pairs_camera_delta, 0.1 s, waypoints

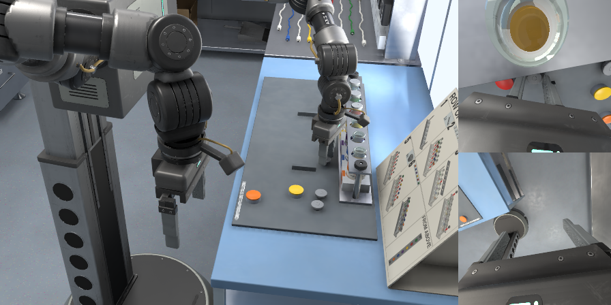R -68 99 893, 0 82 58, -28 55 -78, 110. L 261 11 1512, 0 82 57, -55 48 -68, 33. Base. Camera 915, 0 -82 -58

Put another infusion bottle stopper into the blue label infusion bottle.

R: position x=+0 y=+0 z=+0 | L: position x=+0 y=-1 z=+0 rotation rx=+0.0 ry=+0.0 rz=-0.1 grip=-14 | base forward=+0 left=+0 turn_left=+0.1
